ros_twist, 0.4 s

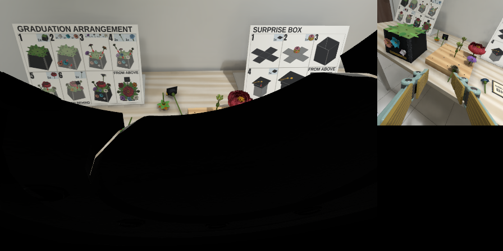R 796 -437 118, 32 78 -54, 94 -34 7, 65. Base. Camera 486 -419 671, 50 34 -80, 63 -77 6

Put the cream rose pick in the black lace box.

twist: {linear: {x: 0.032, y: 0.029, z: 0.020}, angular: {x: -0.43, y: -0.33, z: 0.49}}
gripper: {position: 0.065}
cmd_vel: {linear: {x: 0.000, y: 0.000}, angular: {z: 0.000}}
